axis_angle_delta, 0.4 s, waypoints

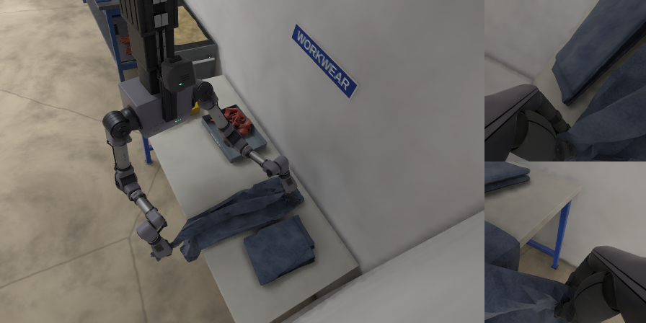R 487 -256 837, -18 36 -91, 97 -9 -23, 0, tips 14 39 125, 21 51 126, 5 52 126, -11 47 122, -28 49 109. L 625 449 901, 3 25 -97, -98 17 1, 0, tips 14 -38 125, 21 -50 125, 5 -51 126, -11 -47 122, -28 -49 110. Base. Camera 977 -485 2415, -36 46 -81, 62 77 16

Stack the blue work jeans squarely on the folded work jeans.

right position: 0.0 0.0 0.0; rotation: 0.08 0.94 0.34 0.2; gripper: 0.0; thumb: 0.6 3.9 -2.0; index: -0.2 -2.3 -1.1; middle: 0.0 -1.2 -0.6; ring: 0.0 0.0 0.0; little: 0.0 0.0 0.0
left position: 0.0 0.0 0.0; rotation: 0.15 0.98 0.13 0.1; thumb: 0.7 -3.9 -2.0; index: -0.2 2.2 -1.1; middle: 0.0 1.3 -0.7; ring: 0.0 0.0 0.0; little: 0.0 0.0 0.0
base: 4.7 -0.9 0.1
